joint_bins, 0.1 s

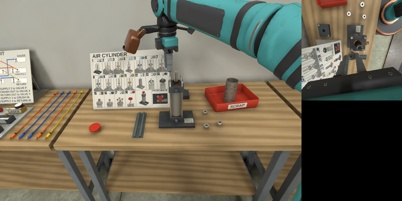R joints -16 -2 85 0 96 -74, 609 159 264, 0 0 -100, -100 0 0, 22. Base. Camera -18 317 539, 83 -10 -56, -17 -98 -9

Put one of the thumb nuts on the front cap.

128 128 130 128 126 128 1 128 128 128
